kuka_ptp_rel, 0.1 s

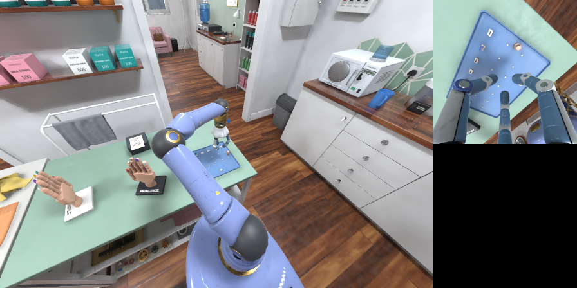R joints -30 61 -80 96 62 79 116, 521 -145 122, 0 1 -100, -100 -6 0, 31, tips 0 -23 147, 20 12 147, -20 12 147. Torso joints 525. Base. Camera 13 117 731, 62 -30 -72, -43 -90 0

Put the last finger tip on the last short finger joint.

PTP_REL {A1 2.65, A2 1.29, A3 0.81, A4 -0.88, A5 1.39, A6 -0.36, A7 0.76}
GRIP(30.6)
